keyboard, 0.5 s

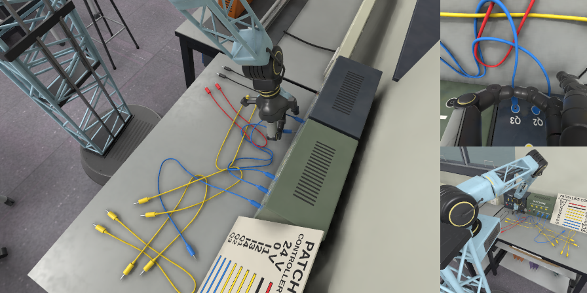R 223 672 417, 38 91 -16, 39 0 92, 0, tips 0 -11 159, 30 94 177, 0 7 161, -30 94 177. Camera 712, 2 89 46, 100 -3 0

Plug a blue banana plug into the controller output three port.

> d7 r3
